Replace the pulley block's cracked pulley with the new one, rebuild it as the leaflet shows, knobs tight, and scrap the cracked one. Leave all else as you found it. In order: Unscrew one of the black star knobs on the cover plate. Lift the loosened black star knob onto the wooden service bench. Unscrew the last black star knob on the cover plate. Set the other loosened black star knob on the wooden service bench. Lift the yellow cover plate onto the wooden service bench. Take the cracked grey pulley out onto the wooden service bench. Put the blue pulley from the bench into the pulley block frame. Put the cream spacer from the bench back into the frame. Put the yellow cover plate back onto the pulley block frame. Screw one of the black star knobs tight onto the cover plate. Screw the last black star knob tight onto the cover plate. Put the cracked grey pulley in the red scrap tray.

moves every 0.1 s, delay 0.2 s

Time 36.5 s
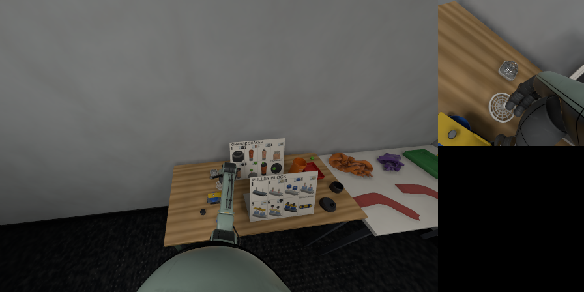C543 R510721383503597474488526596051t528526648i531596650m508596650r486548580e508663282 E495543

R511500490t495493500
R513500494t493495500
R514500499t492498500
R515500504t491501500
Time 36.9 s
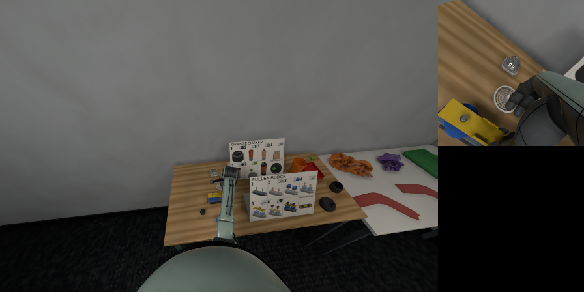C543 R513721378503597475488525596064t528512649i531596650m508596650r486548580e509665278 E495543

R513499509t492504500
R509499513t493507500
R503500515t496509500
R498500515t498510500
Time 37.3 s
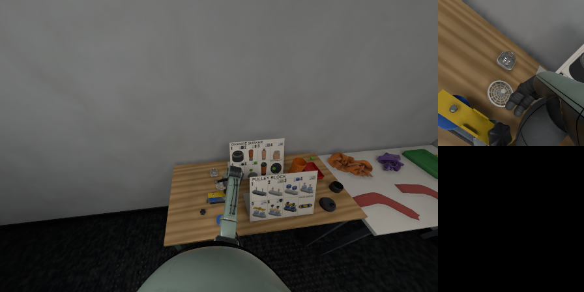C543 R518721380503597474488526596068t517509649i531596650m508596650r486548580e510663282 E495543

R493499513t502510500
R489499510t505510500
R486500506t508508500
R484501501t510505500
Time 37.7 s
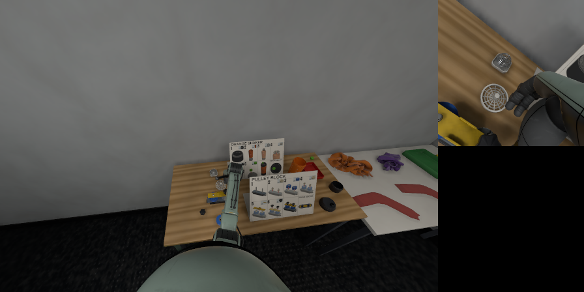C543 R516721385503597474488526596059t511517648i531596650m508596650r486548580e510661287 E495543

R483501495t513501501
R484502489t514496502
R490502485t510491502
R496502483t506488501
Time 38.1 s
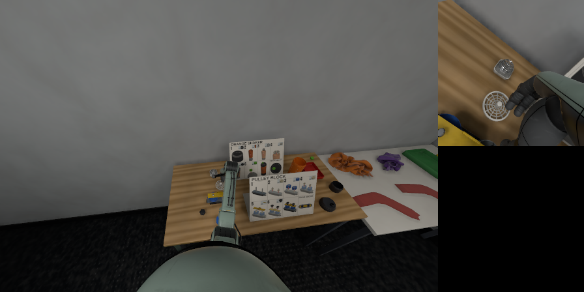C543 R511721385503597475487526596048t518528647i531596650m508596650r486548580e508662285 E495543

R502501484t501486501
R507501486t496486501
R512501490t494488501
R514501493t492492500
